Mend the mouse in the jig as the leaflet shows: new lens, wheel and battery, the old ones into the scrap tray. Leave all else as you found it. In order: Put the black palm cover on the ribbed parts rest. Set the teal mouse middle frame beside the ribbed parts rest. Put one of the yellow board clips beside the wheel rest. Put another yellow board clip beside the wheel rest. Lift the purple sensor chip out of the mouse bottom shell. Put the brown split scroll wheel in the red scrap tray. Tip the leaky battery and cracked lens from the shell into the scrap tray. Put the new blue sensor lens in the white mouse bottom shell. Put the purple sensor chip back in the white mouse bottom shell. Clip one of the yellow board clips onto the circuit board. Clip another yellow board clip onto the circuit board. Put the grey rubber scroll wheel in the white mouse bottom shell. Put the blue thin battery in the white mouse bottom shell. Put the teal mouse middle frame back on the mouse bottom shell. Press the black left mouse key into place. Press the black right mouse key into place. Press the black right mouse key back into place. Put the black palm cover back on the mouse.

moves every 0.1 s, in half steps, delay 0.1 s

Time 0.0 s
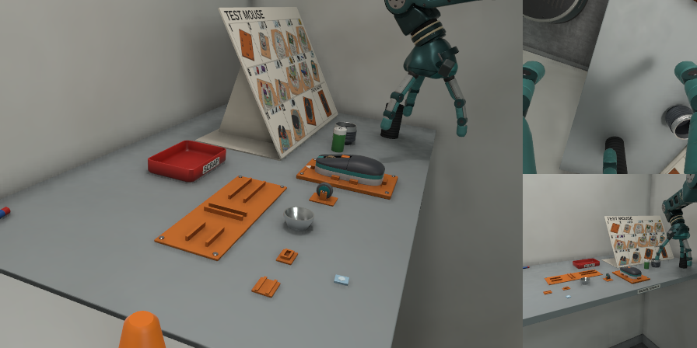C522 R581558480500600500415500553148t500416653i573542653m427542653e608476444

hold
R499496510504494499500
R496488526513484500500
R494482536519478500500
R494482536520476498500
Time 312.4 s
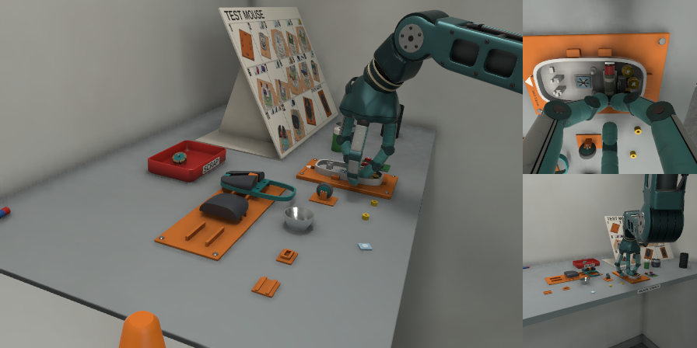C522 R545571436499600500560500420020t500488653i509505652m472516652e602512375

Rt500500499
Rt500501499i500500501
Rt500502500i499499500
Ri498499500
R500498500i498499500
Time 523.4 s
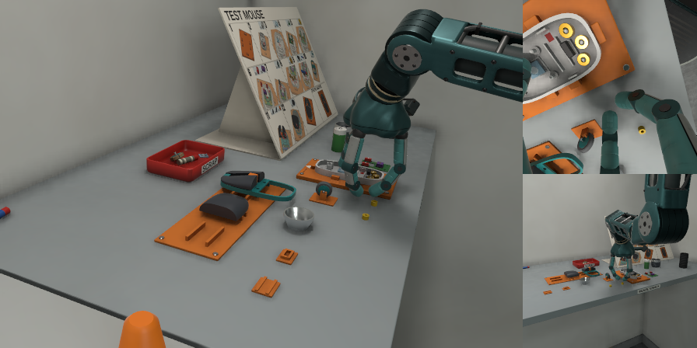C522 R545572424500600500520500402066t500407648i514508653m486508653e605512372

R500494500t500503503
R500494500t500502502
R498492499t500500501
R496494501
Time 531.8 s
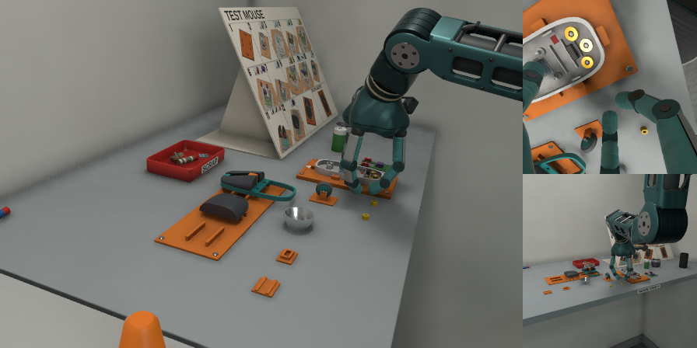C522 R545572425500600500520500402061t500415652i514508653m486508653e604512372

Rt500502500
Rt500508502
Rt500509503
Rt500505502
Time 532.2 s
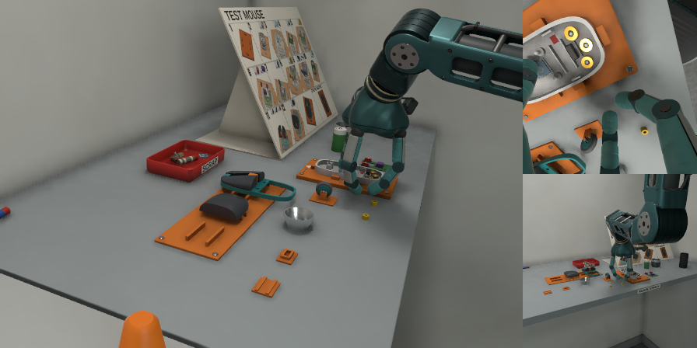C522 R544572425500600500520500402063t500412651i514508653m486508653e604512372

hold
Rt500500501
Rt500498500
Rt500496499
Rt500496498
R500500500t500496498
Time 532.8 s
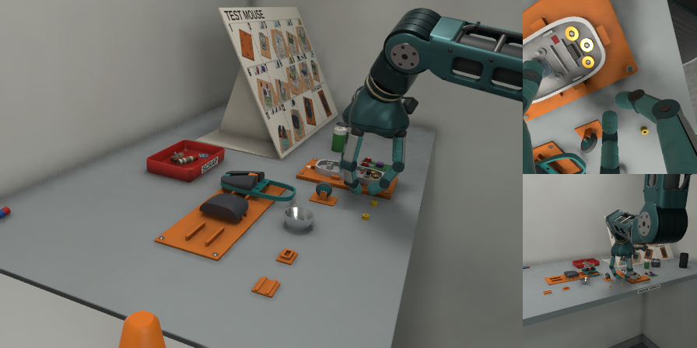C522 R544572425499600500520500402062t500414652i514508653m486508653e604512372

R500496500t500499498
R500492500t500504501
R500488500t500506502
R500486500t500506502
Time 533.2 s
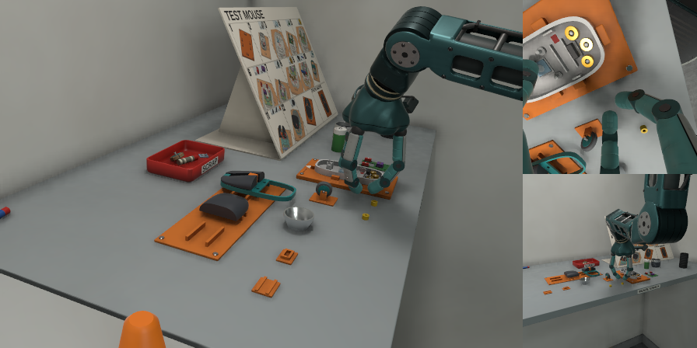C522 R544571425500600500520500402063t500412650i514508653m486508653e604512372

R499482502
R499480502
R501486503
hold
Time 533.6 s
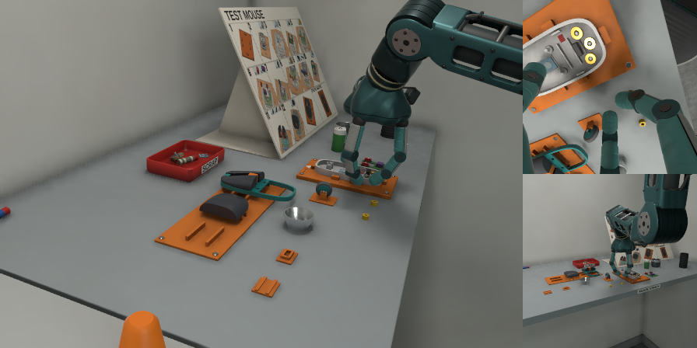C522 R544567425499600500520500402059t500418652i514508653m486508653e604512372

hold
hold
R500496506t500518500i520512492m480512492
R503492518t500524500i515509485m485509485
R503490524500502500500t500523500i512507485m488507485
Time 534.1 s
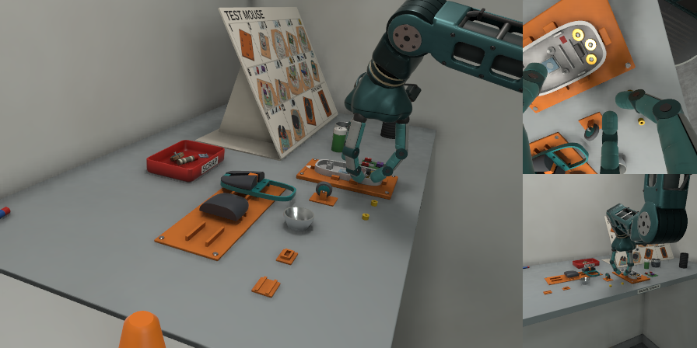C522 R545566426500600500520500402061t500422653i516509651m484509651e604512373

R501492528t500517500i501500491m499500491
R501494530500502500500t500513500i494496497m506496497
R502496532500504500500t500512498i490494499m510494499
R502496532500504500500t500512493i495497500m505497500
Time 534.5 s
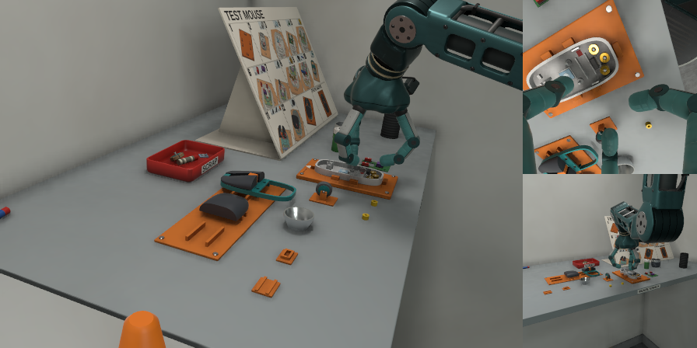C522 R545565432499600500519500402056t500449653i525515637m475515637e601512375

R502498532500504500500t500510491i495497500m505497500
R501498534t500508490
R502500532500502500500t500510490i498499500m502499500
R502500532500504500500t500513493
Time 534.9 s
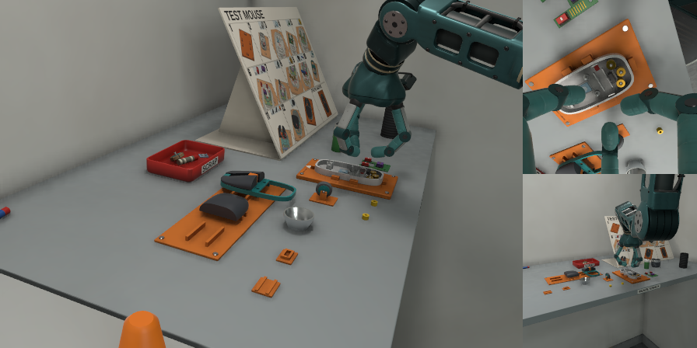C522 R545564439499600499516499401035t500463643i518510637m482510637e598512378

R504502531t500511497
R504502527502502501500t500508499
R503502522t500502499i499499499m501499499
R503500511t500503498i495497497m505497497
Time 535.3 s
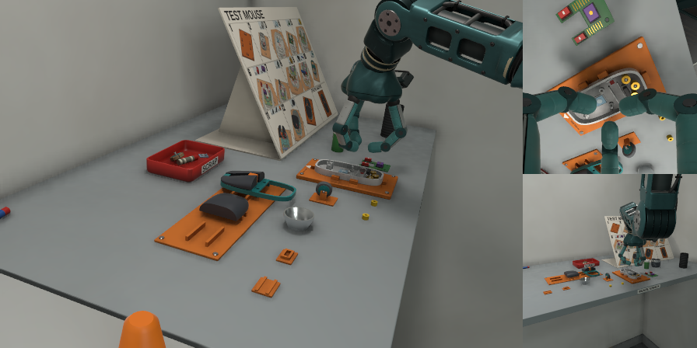C522 R546564445499600499514499401025t500477637i517510637m483510637e596511382

R501500504t500502500i500500499m501500500
Rt500502500i498499499m502499499
Rt500501501i502501502m497501502
Rm498501501
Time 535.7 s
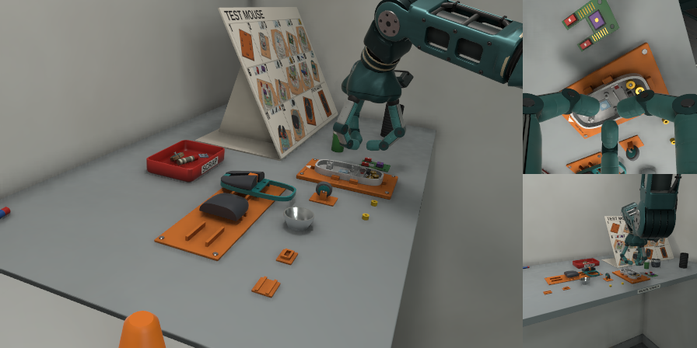C522 R546565447499600500514500401021t500480636i516509636m484509636e595511382

Ri502501501
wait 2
R511500512i501501500m499501500
R523502527
R527502532
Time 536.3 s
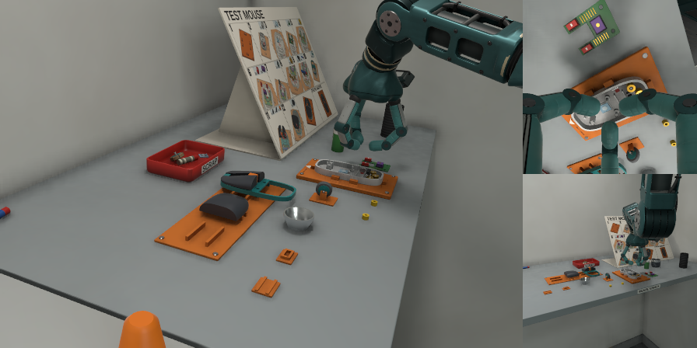C522 R548565449499600500514500401023t500480636i517510636m483510636e595511383

R527504532
R526506530
R527508528
R523510525
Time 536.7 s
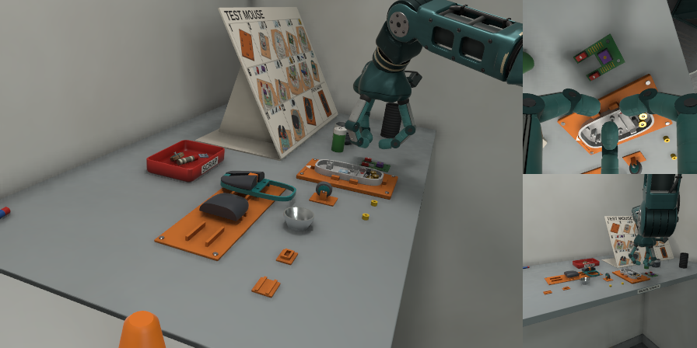C522 R554566456499600499514500401024t500480636i518510636m482510636e596511385

R522512522
R521514520
R519514519
R514516515
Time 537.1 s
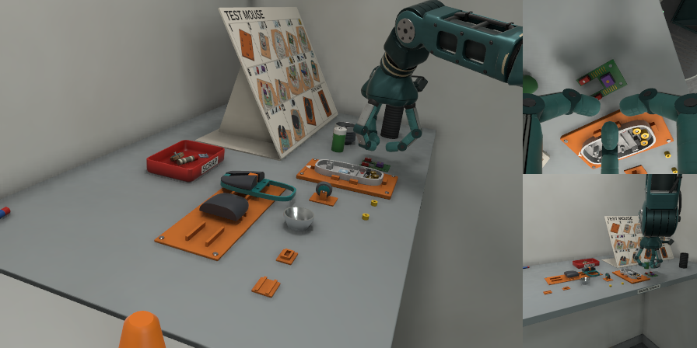C522 R559569461499600500514500401024t500480636i518510636m482510636e596510387

R511518512
R509520509
R506518506
R503510503
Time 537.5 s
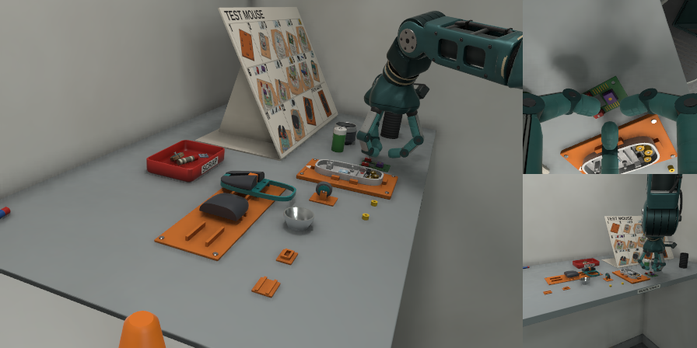C522 R561573463499600499514500401024t500480636i518510636m482510636e596510388

R502504501
hold
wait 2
R498506499
R498512499
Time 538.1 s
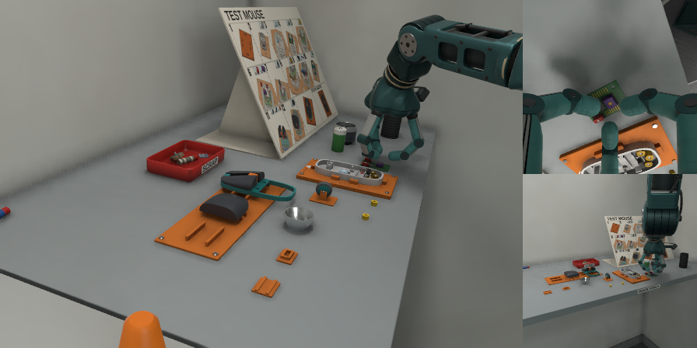C522 R561574463499600500514500401024t500480636i518510636m482510636e596510389

R498512499
R498512499
R500510500
R500506500
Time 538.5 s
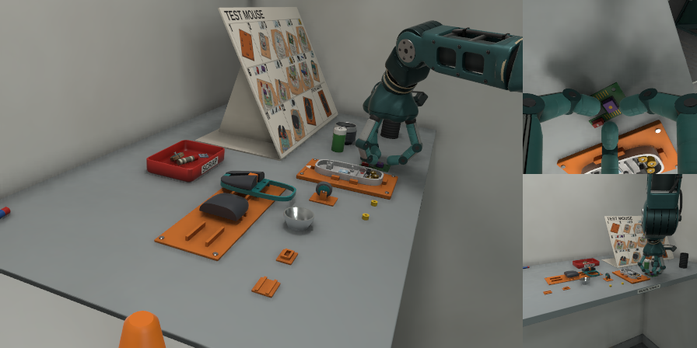C522 R561576463499600500514500401024t500480636i518510636m482510636e596510389

hold
hold
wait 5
R501500503
R503500503498500499500
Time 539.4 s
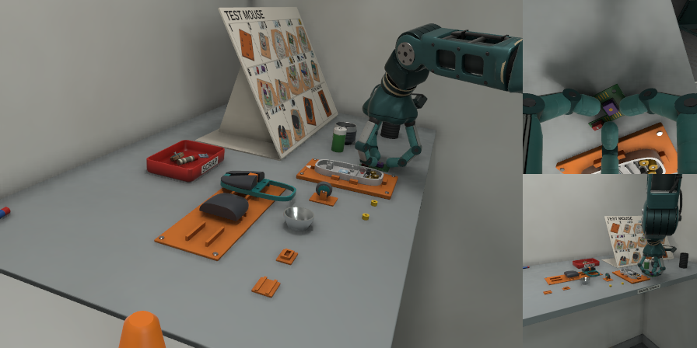C522 R561577463499600500514500401024t500480636i518510636m482510636e596510389

hold
hold
hold
Rt500505500i496497500m504498500
hold
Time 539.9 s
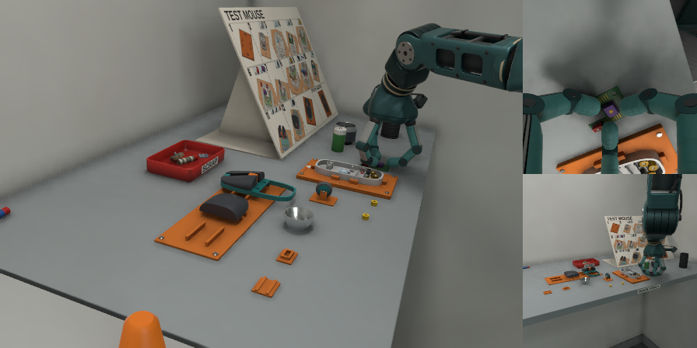C522 R561577464499600499514499401024t500480636i518510636m482510636e596510390

Rt500505500i496497500m504498500
Rt500504500i496497500m504497500
Rt500504500i496497500m504497500
Rt500504500i496497500m504497500
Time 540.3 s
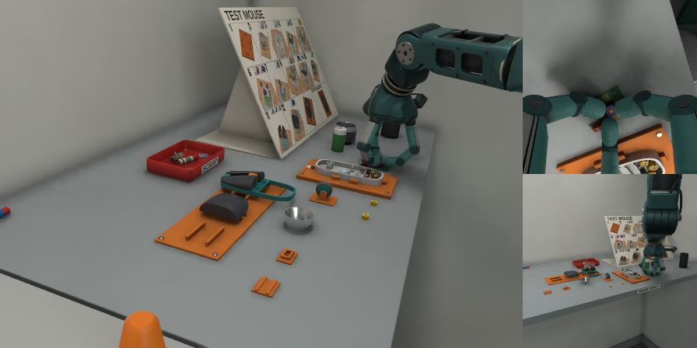C522 R561577464499600499514499401012t500486636i512507637m487507637e596510390

Rt500499500i499500500m501500500
Rt500501498i497498497m503498497
Rt500503497i495497496m505497496
hold
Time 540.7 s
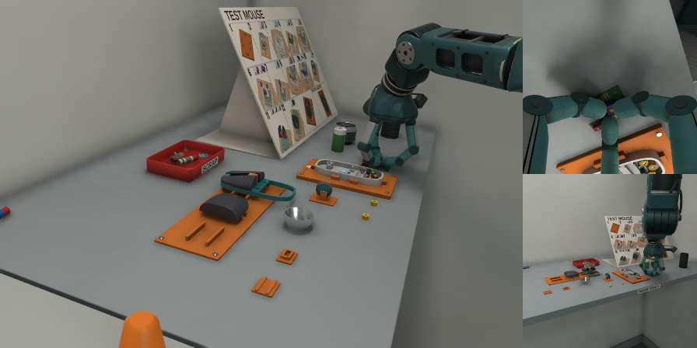C522 R561577464499600499514499401010t500487636i512507637m488507637e596510390

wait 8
R499496502
R499492502
R500486500
R501482498
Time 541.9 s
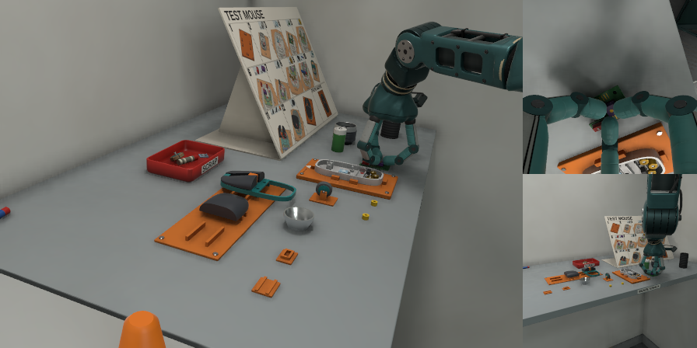C522 R561576464499600499514499401010t500487636i512507637m488507637e596510390

R497478497
R493474496
R490474492
R485478487
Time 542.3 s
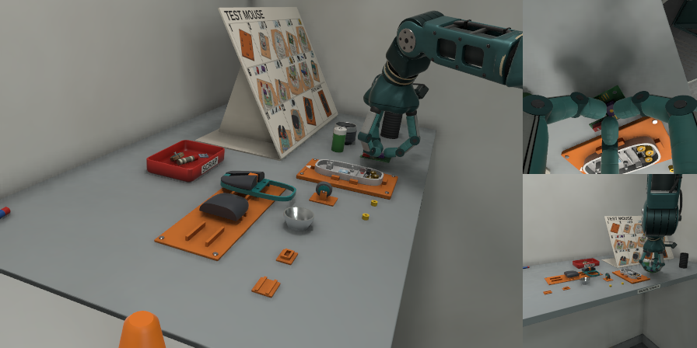C522 R560572463499600499514499401010t500487636i512507637m488507637e596510389

R480482483
R477484482
R475486479
R474488477
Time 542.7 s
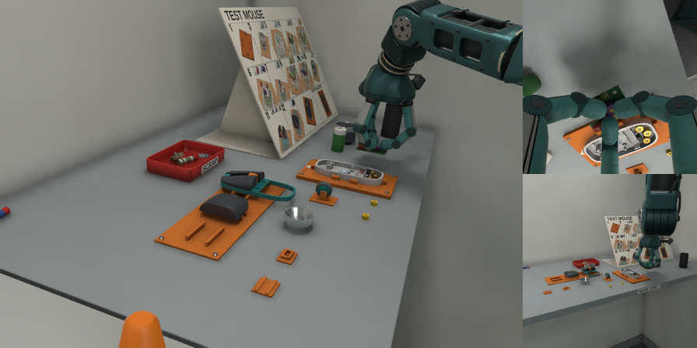C522 R556567460499600499514499401010t500487636i512507637m488507637e595510388

R474492477
R474494477
R472496476
R474498477
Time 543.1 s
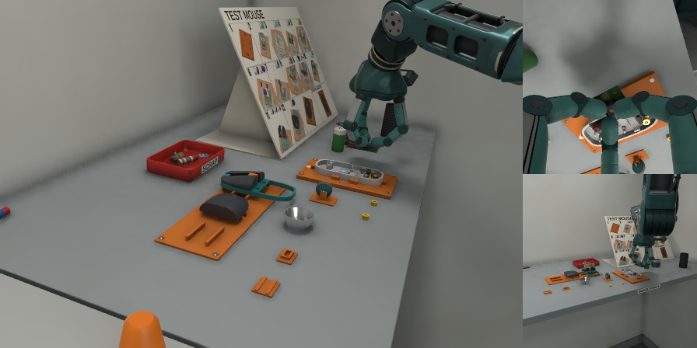C522 R551565455499600499514499401010t500487636i512507637m488507637e594510386

R475500479
R475500479
R477502482
R480506483
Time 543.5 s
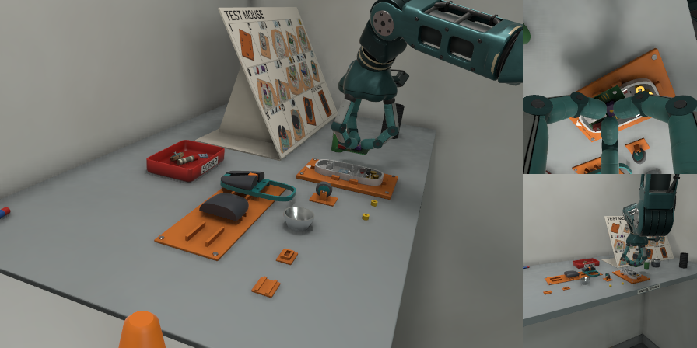C522 R545565450499600499514499401010t500487636i512507637m488507637e593510385

R484508484
R486510485
R489510490
R490510492502500501500
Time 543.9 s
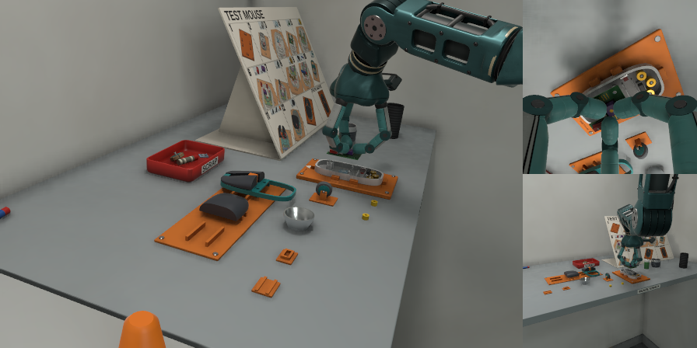C522 R541567447499600499514499401010t500487636i512507637m488507637e592510384

R494514494
R498516493
R499510496
hold
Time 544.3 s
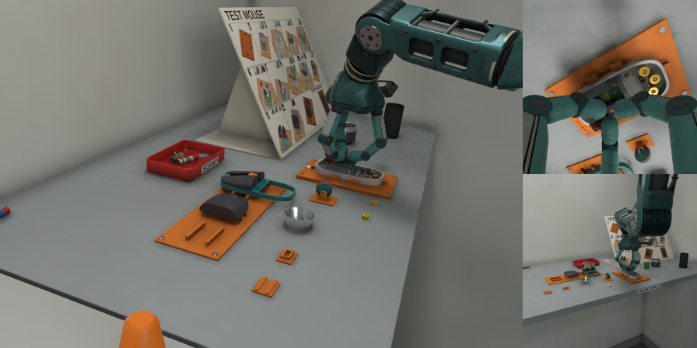C522 R540570445499600500514500401010t500487636i512507637m488507637e592510384

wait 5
R499500502
R499502502
hold
R500504500
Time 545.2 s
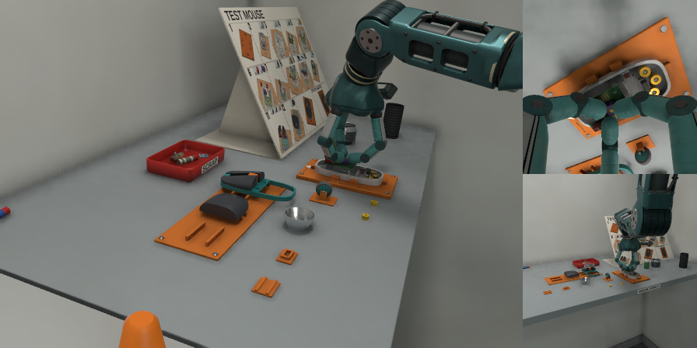C522 R540570445499600500514500401010t500487636i512507637m488507637e592510384

hold
hold
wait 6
R500502500
R500504500
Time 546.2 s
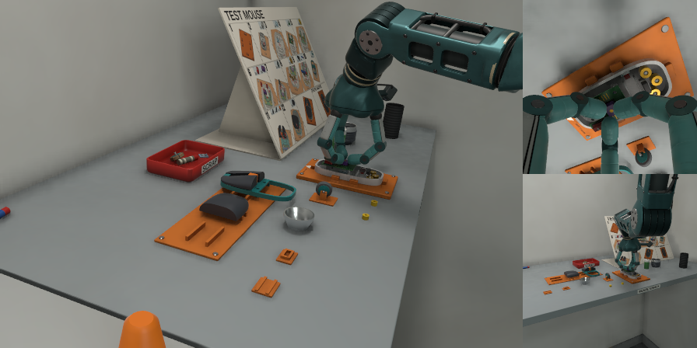C522 R540571445499600500514500401010t500487636i512507637m488507637e592510384

R500504500
R500504500
R500504500
hold
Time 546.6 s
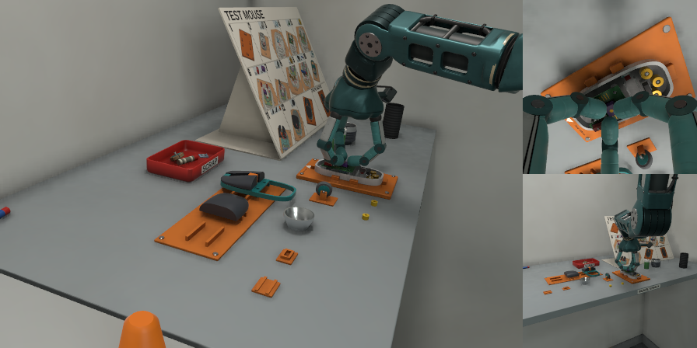C522 R540572445499600500514500401010t500487636i512507637m488507637e592510384

hold
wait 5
R500502500
R500504500
hold
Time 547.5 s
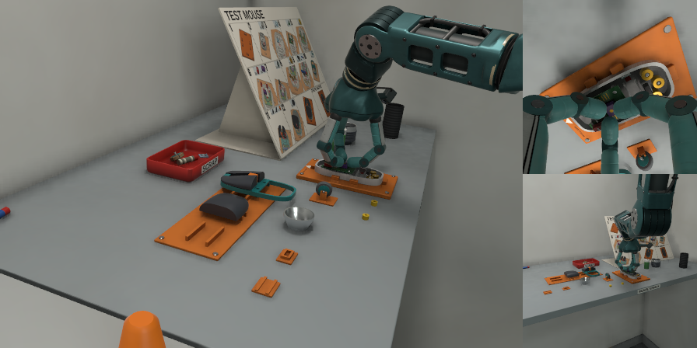C522 R540572445499600500514500401010t500487636i512507637m488507637e592510384

R502502501
R502504501
R500504500
R499502502
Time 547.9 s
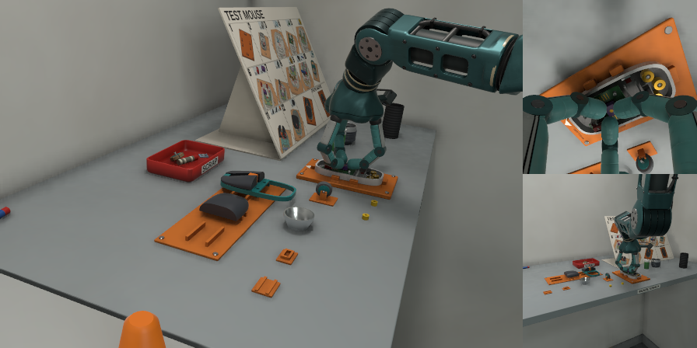C522 R540573445499600500514500401010t500487636i512507637m488507637e592510384

R499502502
R500502500
hold
R500502500
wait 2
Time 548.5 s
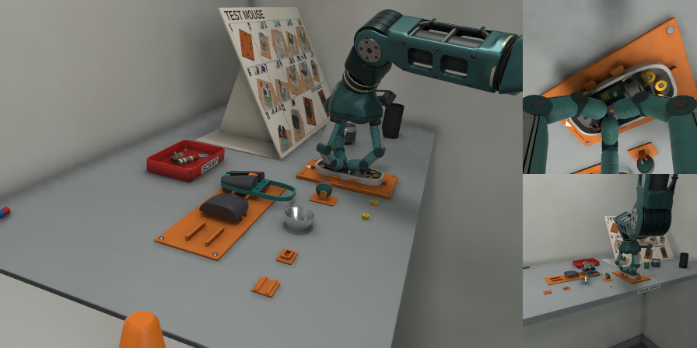C522 R540573445499600500514500401010t500487636i512507637m488507637e592510384

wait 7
Rt500502499i497499498m503499498
Rt500499500i499500500m501500500
Ri501501500m499501500
Rt500498500i502501500m498501500
R500500500t500497500i503502500m497502500
Rt500496500i504502500m497502500
Rt500496500m497502500
hold
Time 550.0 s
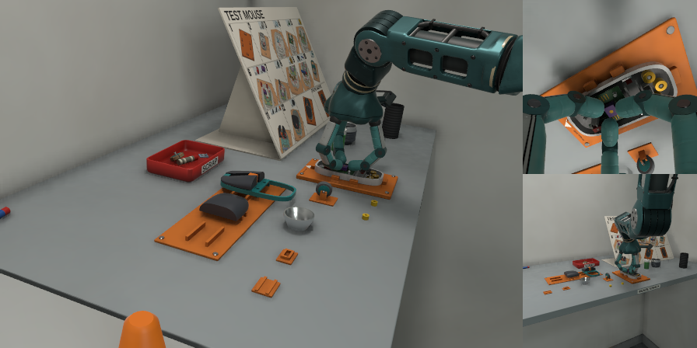C522 R540574445499600500514500401017t500483637i514508637m485508637e592510384

Rt500499500
hold
R500500500
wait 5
R500496500
R500494500
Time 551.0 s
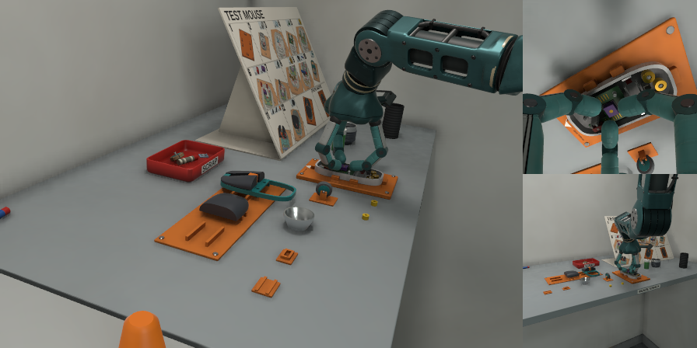C522 R540574445499600500514500401021t500481637i516509637m483510637e592510384

R500492500
R499488497
R499484496
R503482492500502500500
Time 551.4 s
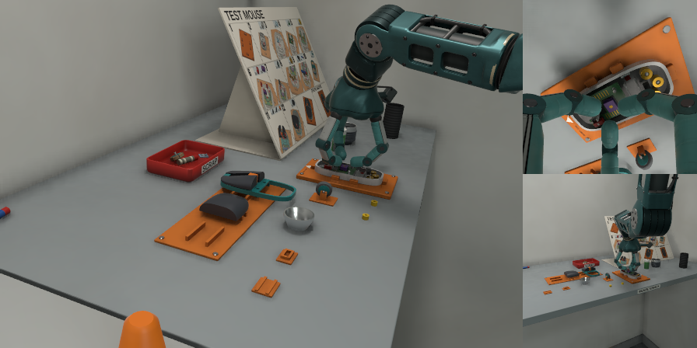C522 R540571445499600500514500401021t500481637i516509637m483510637e592510384

R504482489500512500500
R506486481498522499500
R509490473498528499500
R509492465500532500500
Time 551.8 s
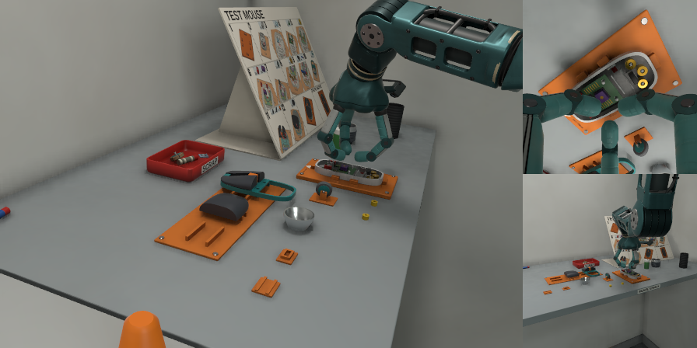C522 R541568442499600499502499400021t500481637i516509637m483510637e593511382

R512492458501532498500
R514492458501530498500
R509496473498518499500
R503500491498506499500
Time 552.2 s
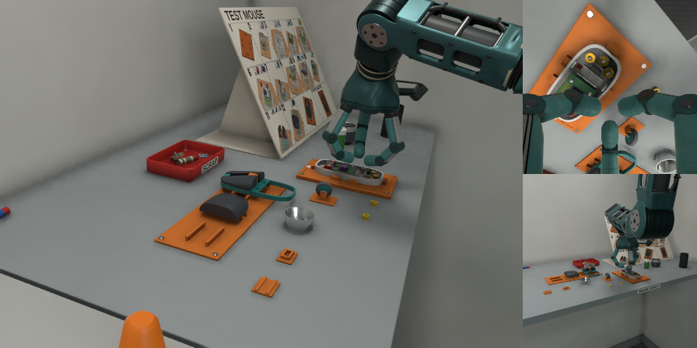C522 R544566433499600500480500402021t500481637i516509637m483510637e595511379

hold
hold
R505500485500510500500
R511500468500522500500
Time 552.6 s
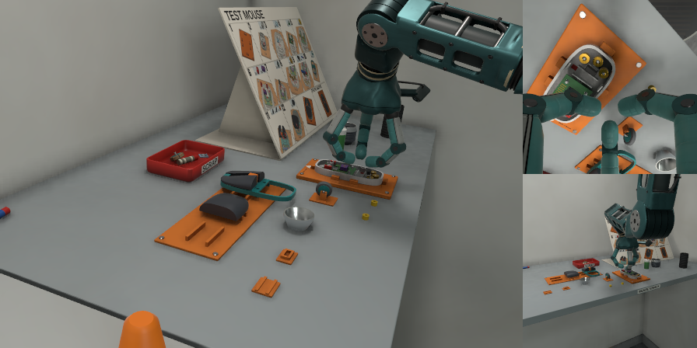C522 R544566433499600500478500402021t500481637i516509637m483510637e595511379

R512502464500526500500
R511506466498524499500
R510508470498524499500
R509510473500526500500
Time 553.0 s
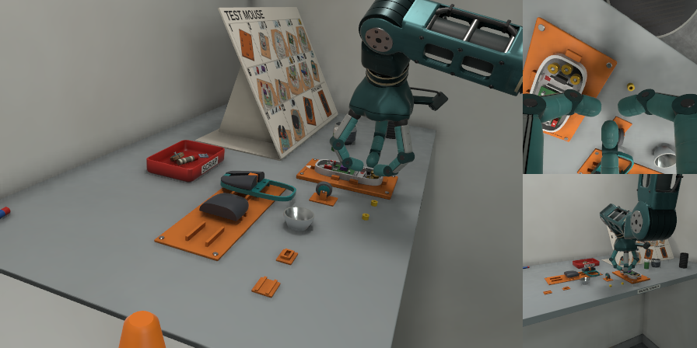C522 R546567425499600500460500408021t500481637i516509637m483510637e597512377

R508512477500526500500
R506514481498524499500
R505516485498524499500
R502518488500524500500
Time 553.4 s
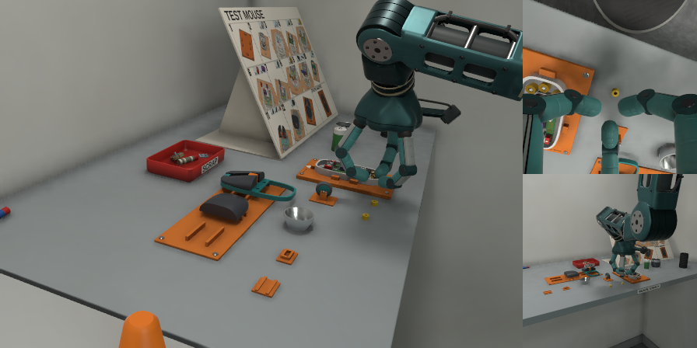C522 R548570420499600500443499418021t500481637i516509637m483510637e597512376

R501520492500516500500
R499518496
R501510498
R501504498
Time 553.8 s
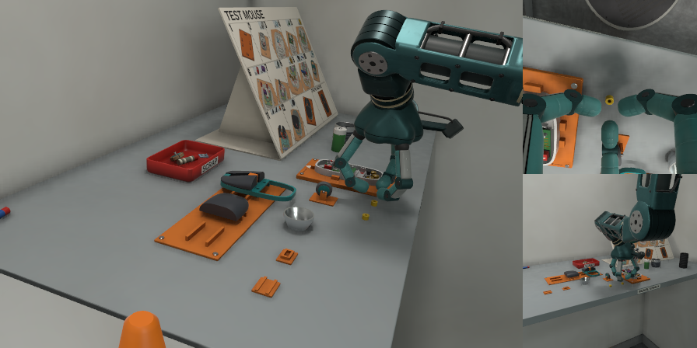C522 R548574419499600500436500424021t500481637i516509637m483510637e596512376

hold
R500500500
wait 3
R502506501
R504514501
